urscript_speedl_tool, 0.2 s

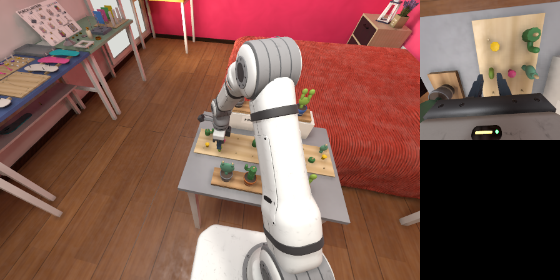R 46 685 544, 1 100 0, 21 0 98, 30. Base. Camera 752, 0 77 64, 100 0 0

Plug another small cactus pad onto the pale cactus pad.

speedl(in_tool([-0.002, -0.002, 0.120, 0.00, 0.00, 0.00]), a=5)
rq_move(185)
set_base([0.000, 0.000, 0.00])
